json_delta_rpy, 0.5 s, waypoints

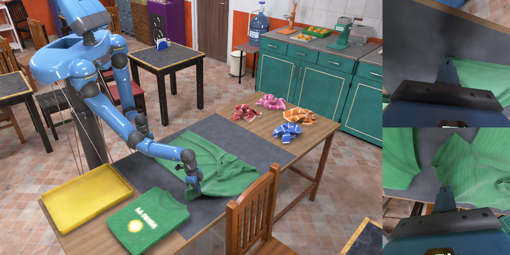R 686 -424 884, 19 -1 -98, 19 98 2, 2. L 317 -91 840, 13 -7 -99, 57 82 2, 3. Base. Camera 875 -1457 1981, -16 81 -56, 98 17 -3

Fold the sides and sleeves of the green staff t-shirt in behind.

{"right": {"position": {"x": 15.6, "y": -8.1, "z": 10.2}, "rotation": {"roll": -2.0, "pitch": -3.9, "yaw": -3.6}, "grip": 0.01}, "left": {"position": {"x": -6.0, "y": 5.8, "z": 3.8}, "rotation": {"roll": -0.6, "pitch": 0.6, "yaw": 0.0}, "grip": 0.00}}
